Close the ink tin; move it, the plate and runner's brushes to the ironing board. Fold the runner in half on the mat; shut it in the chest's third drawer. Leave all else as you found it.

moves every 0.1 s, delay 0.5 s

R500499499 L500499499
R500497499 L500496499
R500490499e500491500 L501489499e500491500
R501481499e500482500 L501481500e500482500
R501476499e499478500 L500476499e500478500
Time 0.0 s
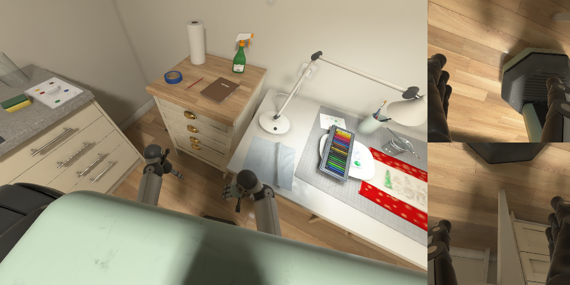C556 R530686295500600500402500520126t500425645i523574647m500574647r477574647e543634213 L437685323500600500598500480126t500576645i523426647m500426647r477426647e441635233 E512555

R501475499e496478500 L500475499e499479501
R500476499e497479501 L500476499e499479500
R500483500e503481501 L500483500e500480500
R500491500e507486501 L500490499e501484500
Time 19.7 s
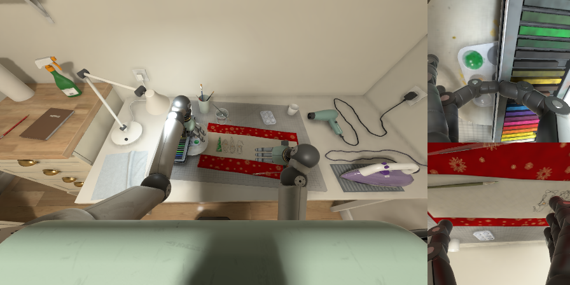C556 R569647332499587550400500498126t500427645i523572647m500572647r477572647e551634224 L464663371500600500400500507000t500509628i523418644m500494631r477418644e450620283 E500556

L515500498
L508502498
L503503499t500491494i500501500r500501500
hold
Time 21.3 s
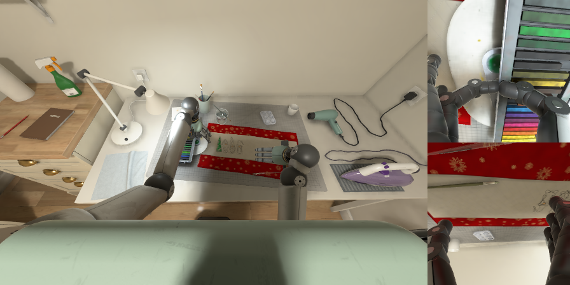C556 R569647332499587550400500498126t500427645i523572647m500572647r477572647e551634224 L473664370500600500400500507000t500509628i523420644m500494631r477420644e453620283 E500556

Lt500510501
Lt500505501i500496497m500499500r500496497
Lt500497501
L499498499t500494501
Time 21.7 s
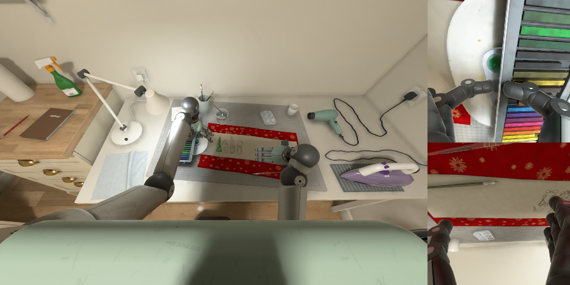C556 R569647332499587550400500498126t500427645i523572647m500572647r477572647e551634224 L473664370500600500400500507014t500517628i523407636m500485631r477407636e453620283 E500556

L499495499t500493500
L500492499
L500488499t500498500
L500486499
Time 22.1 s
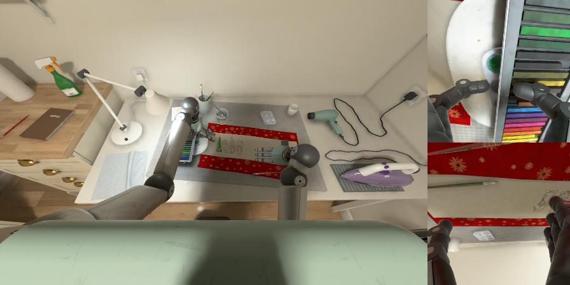C556 R569647332499587550400500498126t500427645i523572647m500572647r477572647e551634224 L473665370500600500400500507028t500527629i523398629m500481631r477398629e453620283 E500556

L500490499
hold
hold
hold
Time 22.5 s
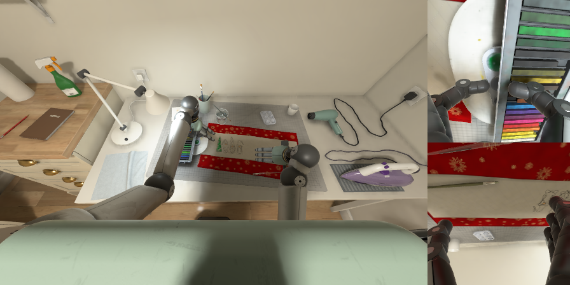C556 R569647332499587550400500498126t500427645i523572647m500572647r477572647e551634224 L473662370500600500400500507021t500520629i523398629m500481631r477398629e453620283 E500556

Lt500506506i500504503m500494506r500504503
Lt500522515i500513509m500477515r500513509
Lt500543517i500518512m500458516r500518512
Lt500545510i500522513m500454509r500522513
Lt500535501i500517509r500517509
Lt500519497
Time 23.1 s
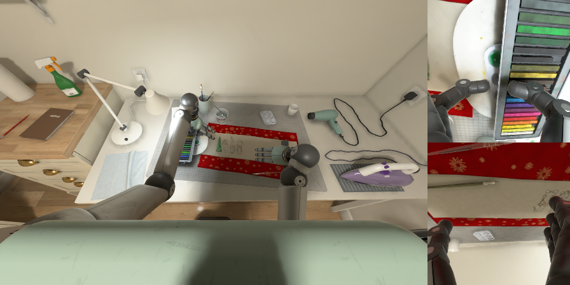C556 R569647332499587550400500498126t500427645i523572647m500572647r477572647e551634224 L473659370500600500400500507021t500520629i523398629m500481631r477398629e454619283 E500556

Lt500509498m500495499
Lt500504499m500498499
L498499499t500499499i500502500m500501499r500502500
L493499500500500499500t500496500i500505500m500505500r500505500
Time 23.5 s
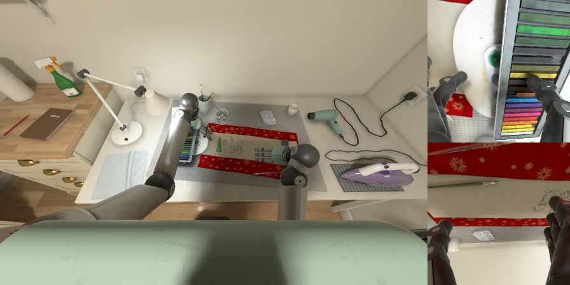C556 R569647332499587550400500498126t500427645i523572647m500572647r477572647e551634224 L473659370500600500400500507097t500556648i523415642m500441649r477415642e454619283 E500556

L487499500500500498500t500496500i500505500r500505500
L480500500500500497500t500499500i500501500m500501500r500501500
L475500501500500496500t500494502i500502501m500503501r500502501
L476502501500500496500t500499500i500501500m500501500r500501500
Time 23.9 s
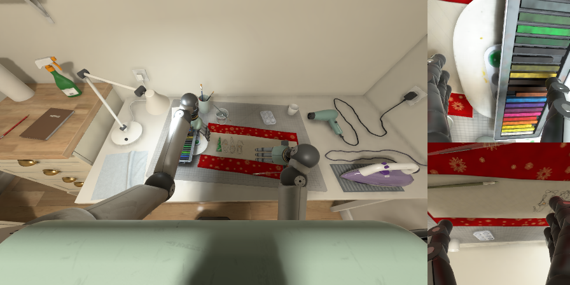C556 R569647332499587550400500498126t500427645i523572647m500572647r477572647e551634224 L473659370500600500400500507126t500575645i523426647m500426647r477426647e454619283 E500556

L480504501500500496500t500496501i500503500m500502500r500503500
L488508500t500492502i500505501m500504501r500505501
L496509499t500502500i500499500m500499500r500499500
L500507499t500503498i500498499m500499499r500498499
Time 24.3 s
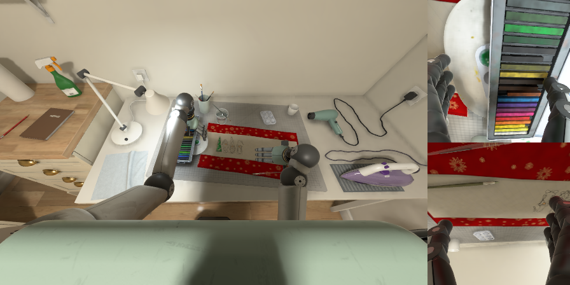C556 R569647332499587550400500498126t500427645i523572647m500572647r477572647e551634224 L468659370503600500400503507122t500571645i523431647m500431647r477431647e453620283 E500556

L500504499t500504498i500498499m500498499r500498499
L500502499
hold
hold
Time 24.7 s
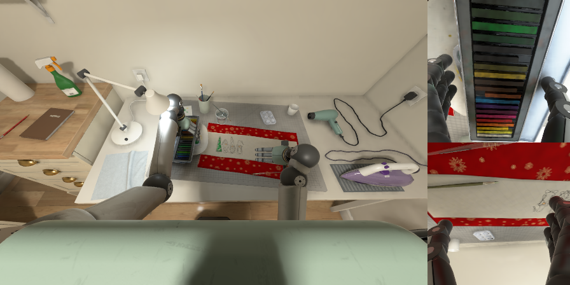C556 R569647332499587550400500498126t500427645i523572647m500572647r477572647e551634224 L460662371508600500401508507115t500567647i523434647m500433647r477434647e452620282 E500556

hold
Lt500496500i500503500m500503500r500503500
Lt500492500i500507500m500506500r500507500
Lt500490500i500509500m500509500r500509500
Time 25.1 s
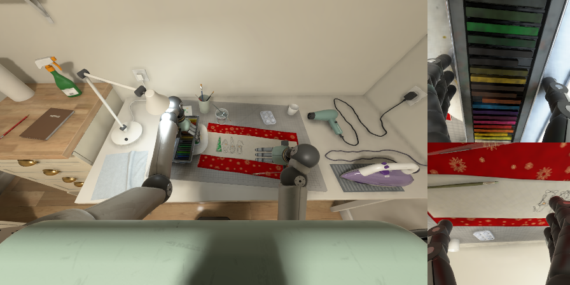C556 R569647332499587550400500498126t500427645i523572647m500572647r477572647e551634224 L460664371508600500401508507119t500569645i523432647m500432647r477432647e451621282 E500556

Lt500495500i500504500m500504500r500504500
Lt500504500i500500499m500504500r500500499
Lt500497502i500503501m500502501r500503501
Lt500489503i500506501m500505501r500506501
Lt500482503i500509502m500508502r500509502
Lm500508501
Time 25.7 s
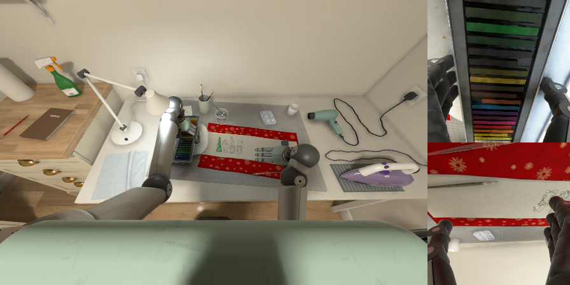C556 R569647332499587550400500498126t500427645i523572647m500572647r477572647e551634224 L460664371508600500401508507107t500564645i523439647m500439647r477439647e451621282 E500556

Lt500482502i500510501m500510501r500510501
hold
hold
hold
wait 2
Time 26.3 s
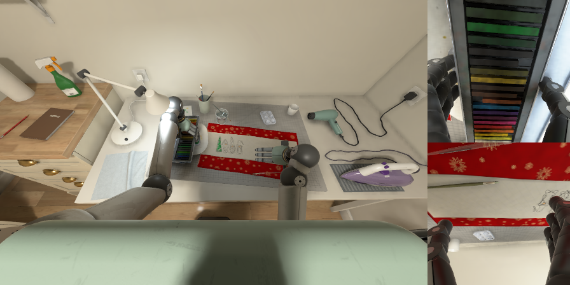C556 R569647332499587550400500498126t500427645i523572647m500572647r477572647e551634224 L460664371508600500401508507105t500564646i523441647m500441647r477441647e451621282 E500556

hold
R500497499 L500497499
R500492499e500493501 L500492499e499492501
R500486499e499486501 L500486500e499485501
R500485499e499485501 L499484500e499484502
R499492498e500492501 L499489499e500491502
Re500498501 L500495499e500497502
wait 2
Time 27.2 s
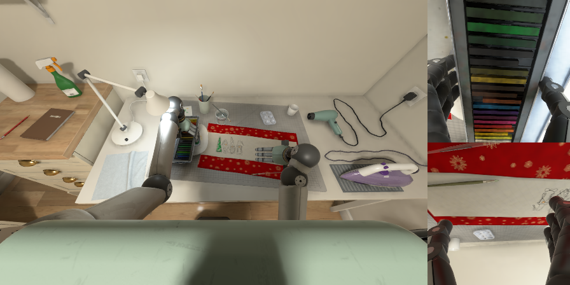C556 R569646331499587550400500498126t500427645i523572647m500572647r477572647e552635223 L460664371508600499401508507105t500564646i523441647m500441647r477441647e451622281 E500556

hold
R500499499 L502498494500496501500
L505498488500492502500
L508499482500488504500
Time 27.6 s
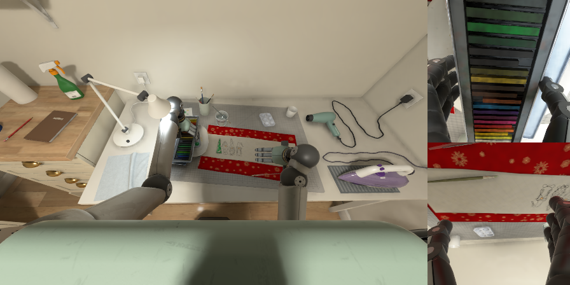C556 R569647331499587550400500498126t500427645i523572647m500572647r477572647e551634223 L460664371508600499401508507105t500564646i523441647m500441647r477441647e451621282 E500556

L510498479500485505500
L510499476499483505500
L509499475499483505500
L509500474499483503500
